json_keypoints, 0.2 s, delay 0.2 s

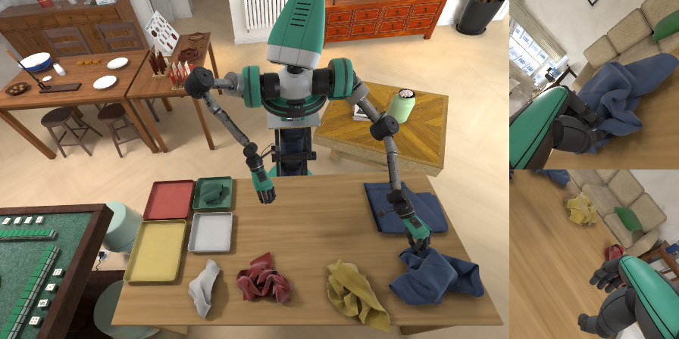R 487 -151 183, 0 0 -100, 91 42 0, 48, tips 15 15 124, 21 78 126, 4 79 125, -12 79 121, -28 80 110. L 702 438 60, 39 18 -90, -83 -37 -43, 0, tips 13 -38 125, 21 -52 126, 3 -51 126, -13 -47 122, -27 -49 110. Base. Camera 1068 -118 1108, -61 -8 -79, -1 100 -9
{"right": {"points": [487.5, -151.4, 302.7, 456.3, -165.4, 182.7, 518.4, -136.6, 182.7], "thumb": [15.1, 14.9, 124.3], "index": [20.6, 78.0, 125.7], "middle": [3.6, 78.7, 125.5], "ring": [-12.3, 78.9, 121.3], "little": [-27.7, 80.3, 109.5]}, "left": {"points": [655.8, 417.2, 168.5, 694.0, 434.7, 55.6, 710.5, 442.1, 64.2], "thumb": [13.5, -37.9, 124.9], "index": [21.0, -51.9, 126.1], "middle": [2.8, -51.2, 125.7], "ring": [-12.5, -47.2, 121.6], "little": [-27.2, -49.2, 109.6]}, "base": [0.0, 0.0, 0.000]}

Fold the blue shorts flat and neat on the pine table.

{"right": {"points": [487.4, -151.5, 302.6, 456.6, -165.4, 182.6, 518.1, -136.8, 182.6], "thumb": [15.3, 14.4, 124.4], "middle": [3.6, 78.8, 125.5], "ring": [-12.5, 79.6, 121.3], "little": [-27.6, 80.5, 109.5]}, "left": {"points": [651.6, 415.0, 219.1, 690.4, 431.6, 106.4, 707.2, 438.5, 114.9], "thumb": [20.0, -75.8, 105.2], "index": [19.0, -28.9, 115.2], "middle": [4.8, -40.4, 119.5], "ring": [-12.5, -47.5, 121.8], "little": [-27.1, -49.1, 109.6]}, "base": [0.0, -0.1, 0.000]}
